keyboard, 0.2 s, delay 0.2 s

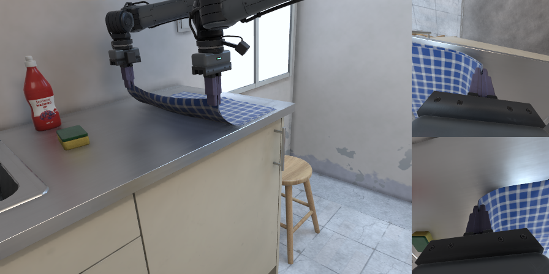R -288 201 1033, 0 100 0, 71 0 70, 3. L 8 200 739, 0 100 -1, -70 0 -71, 3. Base. Camera 1203, -2 38 93, 100 7 0

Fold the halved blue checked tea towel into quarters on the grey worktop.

R> z3 L> z3
